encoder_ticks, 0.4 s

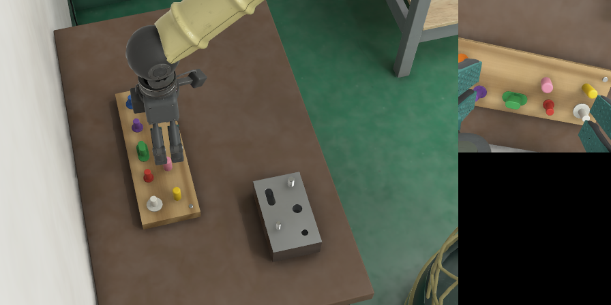R joints 131 -5 19 77 -14 -56 8, 866 4 927, 0 0 -100, -28 96 0, 112. Torso joints 537. Camera 632 761 2097, 8 -53 -85, -99 -13 -2
3540,1988,2269,2922,1893,1414,2142,112,537

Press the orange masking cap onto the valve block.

3519,2027,2250,2894,1876,1401,2088,112,537
